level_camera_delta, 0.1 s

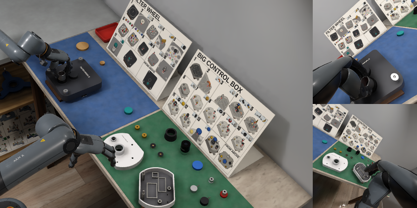R -115 1084 811, 0 100 0, 94 0 35, 96, tips 17 -13 122, 29 106 123, 6 107 125, -18 107 121. L -300 1230 1359, -1 100 0, -80 -1 -60, 24, tips 17 -26 124, 25 -67 124, 6 -66 124, -13 -40 64. Base. Camera 2180, 6 71 70, 100 -8 0

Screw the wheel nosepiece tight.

R500500500 L500499501500524500485t502480495i499511497m500508497r500500498 B500500500
